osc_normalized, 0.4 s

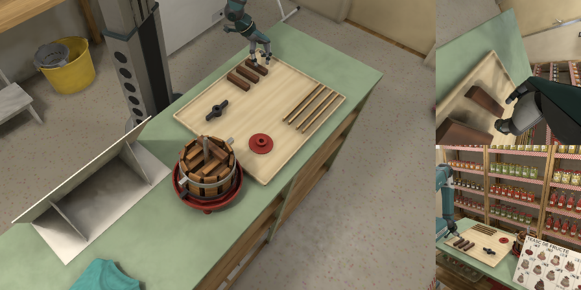R 473 35 54, 34 -47 -81, 61 77 -19, 24, tips 15 19 124, 15 74 126, 6 43 75. Base. Camera 720 -993 992, -22 52 -83, 92 39 0

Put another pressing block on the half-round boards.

[0.004, -0.009, -0.146, 0.000, 0.000, 0.000, 0.56, 0.001, 0.011, -0.001, 0.001, -0.007, 0.004, 0.000, -0.001, -0.008, 0.000, 0.000, 0.000]
